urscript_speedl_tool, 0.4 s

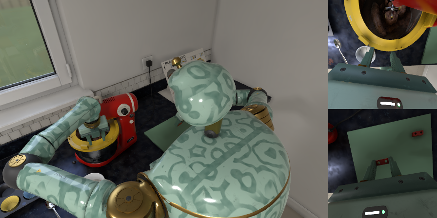R 89 788 901, -28 91 30, 73 0 69, 35. L -289 673 652, -7 98 16, 90 -1 44, 46. Base. Camera 899, 0 61 79, 100 0 0

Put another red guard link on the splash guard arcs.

speedl(in_tool([0.037, -0.275, -0.061, 0.06, 0.00, -0.14]), a=5) # right
rq_move(197) # right
speedl(in_tool([0.025, -0.120, 0.006, -0.13, 0.00, 1.09]), a=5) # left
rq_move(149) # left
set_base([0.000, 0.000, 0.000])
